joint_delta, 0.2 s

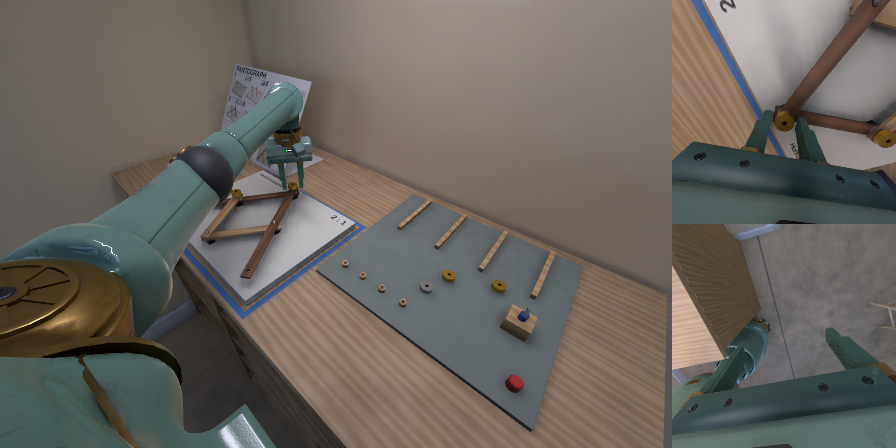R joints 169 83 -133 107 164 -147 83, 381 -469 1098, 0 0 -100, 0 -100 0, 110. L joints 81 51 -43 39 100 -123 -102, 555 595 914, 0 0 -100, -82 57 0, 34. Torso joints 263. Base. Camera 160 59 1308, 56 53 -63, 69 -73 0

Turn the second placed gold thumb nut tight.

L504498495493499503764500 B500500500
